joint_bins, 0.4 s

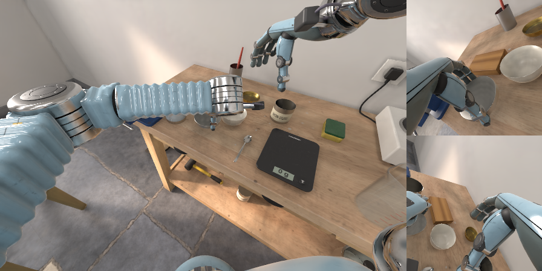R joints 53 100 -18 131 -101 73 -124, 474 -261 274, 0 0 -100, 100 0 0, 108, tips 16 23 126, 25 155 127, 7 155 127, -11 156 122, -28 156 103. L joints 88 20 -72 101 37 -98 96, 529 -124 99, -2 0 -100, -100 -4 2, 91, tips 20 -49 131, 25 -156 126, 6 -156 126, -11 -153 122, -28 -155 104. Torso joints 379. Camera 128 -18 456, 67 -14 -73, -21 -98 0

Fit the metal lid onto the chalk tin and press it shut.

127 128 128 128 127 127 128 255 128 128 128 128 128 128 128 128 128 128 128 128 128 128 128 128 165 138 129 129 152 98 179 128 128 128 128 128 128 128 128 128 128 128 128 128 128 128 129
